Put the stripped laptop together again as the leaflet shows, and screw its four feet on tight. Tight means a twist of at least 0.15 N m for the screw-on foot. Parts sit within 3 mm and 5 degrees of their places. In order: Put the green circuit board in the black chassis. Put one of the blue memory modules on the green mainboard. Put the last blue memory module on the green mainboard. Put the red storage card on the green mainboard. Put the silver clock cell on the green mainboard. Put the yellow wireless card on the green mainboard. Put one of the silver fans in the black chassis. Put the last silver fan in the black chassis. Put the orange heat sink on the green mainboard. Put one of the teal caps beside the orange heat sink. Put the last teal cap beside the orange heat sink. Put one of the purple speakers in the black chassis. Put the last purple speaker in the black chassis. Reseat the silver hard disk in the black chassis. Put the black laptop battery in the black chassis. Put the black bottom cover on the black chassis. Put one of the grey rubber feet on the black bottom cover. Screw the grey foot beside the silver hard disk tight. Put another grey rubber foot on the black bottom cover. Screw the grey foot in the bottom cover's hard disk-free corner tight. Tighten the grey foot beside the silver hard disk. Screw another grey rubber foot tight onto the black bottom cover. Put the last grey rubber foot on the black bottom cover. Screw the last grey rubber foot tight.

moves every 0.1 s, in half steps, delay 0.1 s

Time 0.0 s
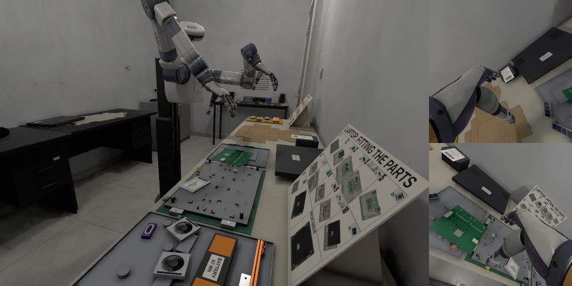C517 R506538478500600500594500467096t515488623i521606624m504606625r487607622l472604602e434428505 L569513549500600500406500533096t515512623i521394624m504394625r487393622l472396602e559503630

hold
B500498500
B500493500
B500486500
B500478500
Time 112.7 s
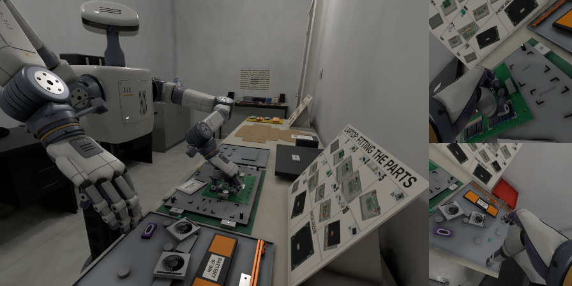C517 R451558328500600500594500465096t515488623i521606624m504606625r487607622l472604602e379448356 L510595406502600500405502533014t518473607i517433608m506457570r490460563l478459555e509535493

L501492498498500496500t500495500i501505500
L498492499497500495500i500505500
L497496500497500495500i500505500
L500498500t500498500i500505500
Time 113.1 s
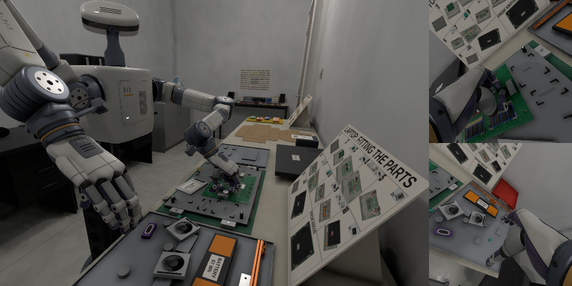C517 R451558328500600500594500465096t515488623i521606624m504606625r487607622l472604602e379448356 L510594405505600498406505532006t518469607i518439608m507457574r490459566l478461559e510534493

Li501505500
Lt500497500
Lt500497500
Lt500496500
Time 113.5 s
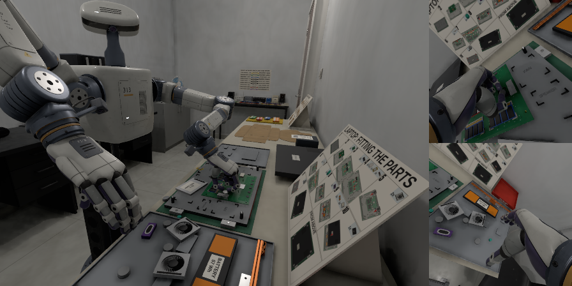C517 R451558328500600500594500465096t515488623i521606624m504606625r487607622l472604602e379448356 L510594405505600498406506532001t518466607i519443608m507457574r490459566l478461559e510534494

Lt500498500
L500502500t500499499i500503499m500500499r500500499
L500506500t500501499i500501499m499500500
Lt500499499i500502499m500500499l501500499
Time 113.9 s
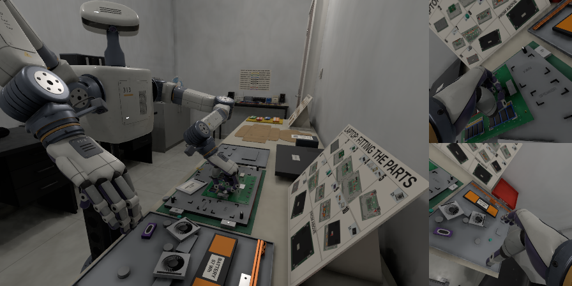C517 R451558328500600500594500465096t515488623i521606624m504606625r487607622l472604602e379448356 L510594405505600498406506532000t518464606i519445607m506457574r490459566l478461559e509535494

L500504500t500501500i500499500m500500501l501500500
L500504500t500498499i500501499m500500499l500500499
Lt500499501i500499501m500500501r500500501l500500501
L500504500
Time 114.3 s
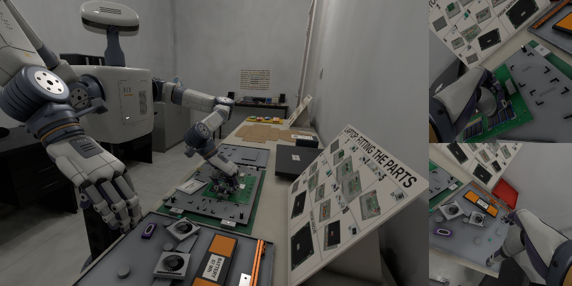C517 R451558328500600500594500465096t515488623i521606624m504606625r487607622l472604602e379448356 L510595405505600498406506532000t518463606i519445607m506457573r490459566l479461559e509535493

L500504500
L501506498
hold
L501508498i499499500
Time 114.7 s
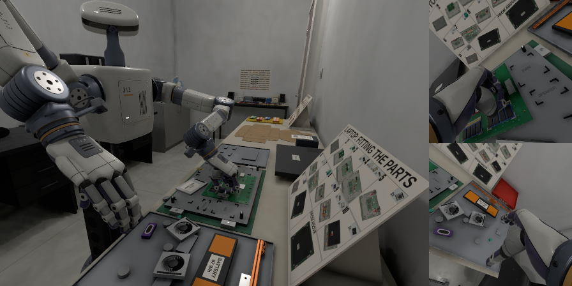C517 R451558328500600500594500465096t515488623i521606624m504606625r487607622l472604602e379448356 L510595405505600498406506533000t517462606i519445608m506457574r490459566l479461560e509535493

hold
L501510498
hold
L501502498i499499501
hold
Li499499501
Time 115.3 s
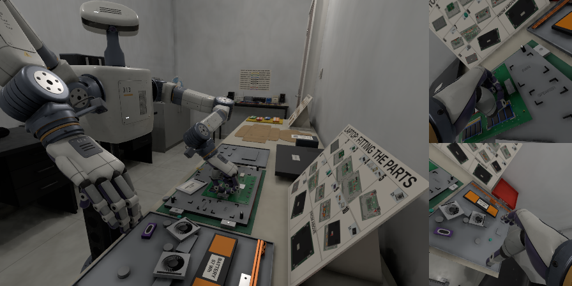C517 R451558328500600500594500465096t515488623i521606624m504606625r487607622l472604602e379448356 L510595405505600498406506533000t517462606i519444608m506457574r490459566l479461560e509536493

Lt501500501
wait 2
L502502501
R501492498e500492500 L502494501t502500501e500492500
R500478500e500478500 L501480498e500478500
R500460500e500462503 L501462498t501500500e500462497
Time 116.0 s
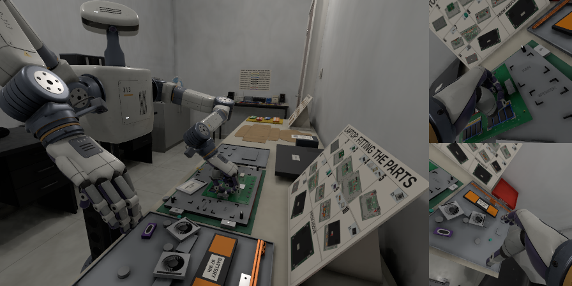C517 R451557328500600500594500465096t515488623i521606624m504606625r487607622l472604602e379446356 L510594405505600498406506533000t518462607i518443608m506457574r490459566l479461560e509533493

R499450502e502452507 L499450502t499500500i500500499e500454500
R500448500e502450507 L499446502t499500499e502452501
R500454500e500454503 L500454500e500456500
R500460500e500458500 L501460498e500458500
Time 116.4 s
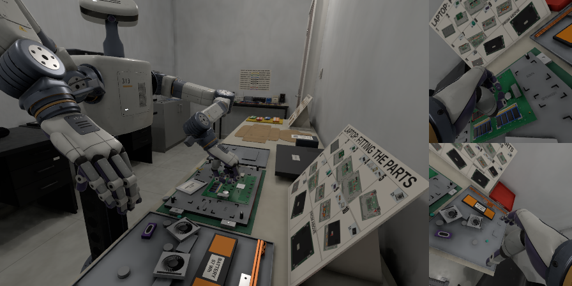C517 R451547328500600500594500465096t515488623i521606624m504606625r487607622l472604602e380436358 L510584405506600498406506532000t518462607i519443607m506457574r490459566l479461560e509524493

R500458500e500458500 L500458500e500458500
R500464500e498462493 L500462500e500460500
R500478500e497474485 L500478500e498470499
R500494500
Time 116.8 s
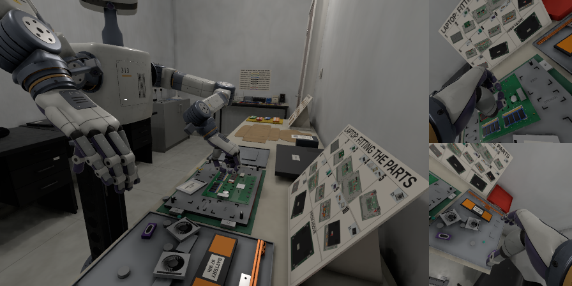C517 R451539328500600500594500465096t515488623i521606624m504606625r487607622l472604602e379428356 L510576405505600498406506532000t518462606i519443607m506457574r490459566l479461560e509516493

hold
L500500500
hold
hold
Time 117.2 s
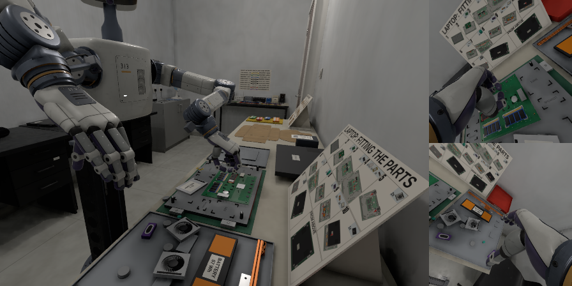C517 R451539328500600500594500465096t515488623i521606624m504606625r487607622l472604602e379428356 L510576405505600498406506533000t518462606i519443607m506457574r490459566l479461560e509515493

L495502512502492501500t500501500
L491506523504484501500t500502500i500498500
L483510538504474501500
L478512547504468501500t500503500i500497500
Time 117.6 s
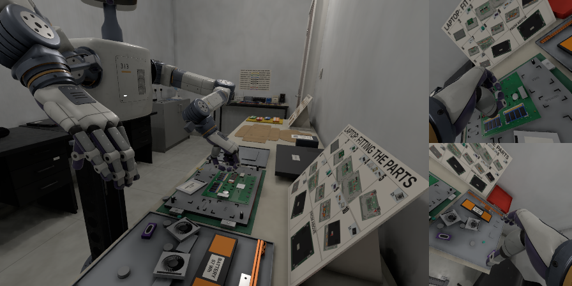C517 R451538328500600500594500465096t515488623i521606624m504606625r487607622l472604602e379428356 L508576409505600500403505525000t518463606i519442607m506457574r490459566l479461560e509517493

L476512550503466503500
L476512550503464503500t500503500i500497500
L476514550506464502500i499498500
L476516550506466502500t500503500i499497500e494518500
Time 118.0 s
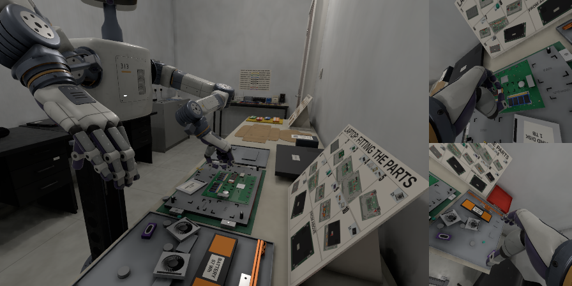C517 R451538328500600500594500465096t515488623i521606624m504606625r487607622l472604602e379428356 L503579419503600503400503500003t518466606i519439607m506457574r490459566l479461560e507523495

L473514550506466502500e500500497
L474512552506464502500t500503500i500497500e504486495
L473510553506464502500e505478494
L473512553506464502500t500503500i500497500e505478497
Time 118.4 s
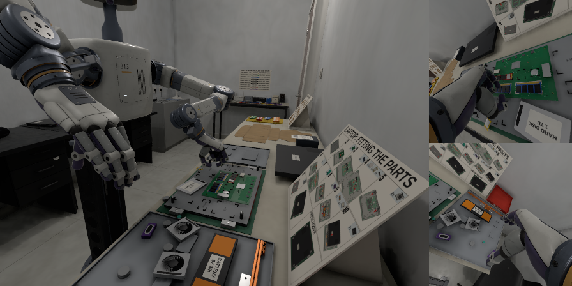C517 R451538328500600500594500465096t515488623i521606624m504606625r487607622l472604602e379428356 L497582430500600507403502474008t518469606i518436607m506457574r490459566l479461560e508521495

L477514552506466502500e505478497
L477516552505466504500t499503500i499497500e507478498
L477516552505464504500e506476500
L477514552506464502500t499503500i499498500e506476500
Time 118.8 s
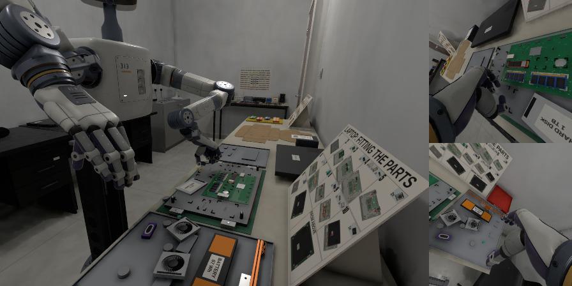C517 R451539328500600500594500465096t515488623i521606624m504606625r487607622l472604602e379428356 L492585442497600509413501451013t517473606i517433607m506457574r490459566l479461560e509517495

L476512553506464502500e507472501
L473512553505466504500t500502500i500498500e507474504
L480516546503470503500e505484507
L486528538503474503500
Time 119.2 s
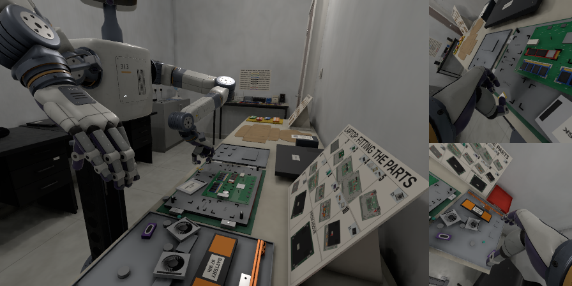C517 R451539328500600500594500465096t515488623i521606624m504606625r487607622l472604602e379428356 L487588453492599511428502431016t517475606i517431608m506457574r490459566l479461560e510512495

L491532523502482501500e493548523
L492528512502488501500e488562527
L496518505
hold
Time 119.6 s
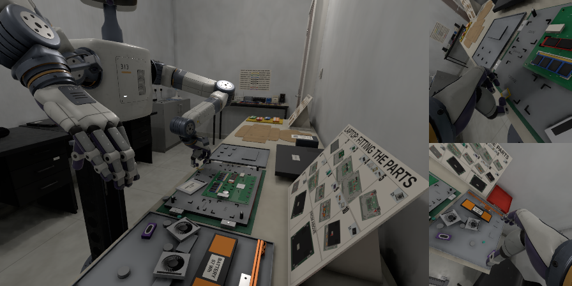C517 R451538328500600500594500465096t515488623i521606624m504606625r487607622l472604602e379428356 L484594457490599511437502422017t517475606i517430608m506457574r490459566l479461560e509521500

hold
hold
hold
hold
L501502496
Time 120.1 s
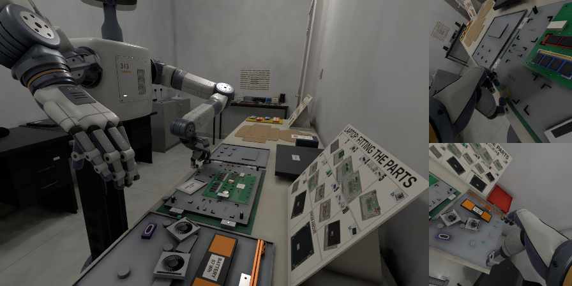C517 R451538328500600500594500465096t515488623i521606624m504606625r487607622l472604602e379428356 L484594457490599511437502422017t517475606i517430608m506457574r490459566l479461560e509521500

L502506491498500499500
L501508493
L500506497
L500506500
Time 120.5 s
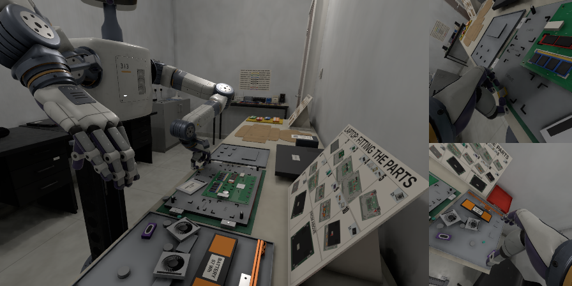C517 R451538328500600500594500465096t515488623i521606624m504606625r487607622l472604602e379428356 L485595456491599510437502422017t517475606i517430608m506457574r490459566l479461560e508522499

Le502494494
L501504498
L501502498
L502502501
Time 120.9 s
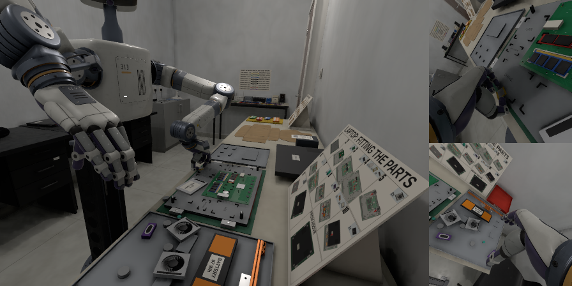C517 R451538328500600500594500465096t515488623i521606624m504606625r487607622l472604602e379428357 L485596456491599510437502422017t517475606i517430608m506457574r490459566l479461560e509521498

L502504501
L500504500
L497504500
hold
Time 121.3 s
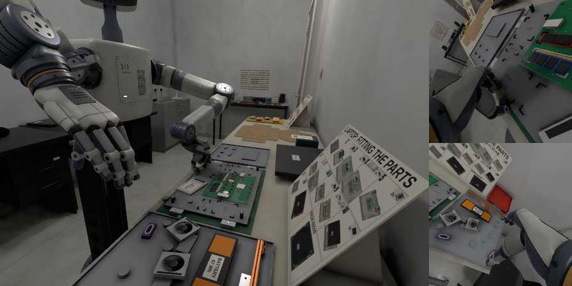C517 R451538328500600500594500465096t515488623i521606624m504606625r487607622l472604602e379428356 L485597456491599510437502422017t517475606i517430607m506457574r490459566l479461560e509522498

L499504502
L500504500
L500500500
Lt500501501
Li499500501
hold
